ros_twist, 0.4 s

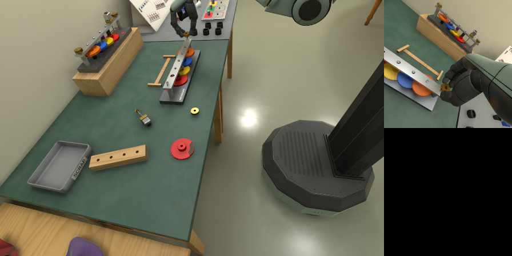R 687 -108 935, 0 0 -100, 100 0 0, 20, tips 20 36 148, 31 75 150, 8 74 150, -13 52 67. Base. Camera 448 663 1310, 24 -58 -78, -97 -20 -15

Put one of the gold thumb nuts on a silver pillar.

twist: {linear: {x: -0.002, y: 0.000, z: -0.007}, angular: {x: 0.00, y: 0.00, z: 0.00}}
gripper: {position: 0.005}
thumb: {thumb_x: -0.002, thumb_y: -0.001, thumb_z: 0.002}
index: {index_x: 0.000, index_y: 0.000, index_z: 0.000}
middle: {middle_x: 0.000, middle_y: 0.000, middle_z: 0.000}
ring: {ring_x: 0.000, ring_y: 0.000, ring_z: 0.000}
cmd_vel: {linear: {x: 0.000, y: 0.000}, angular: {z: 0.000}}
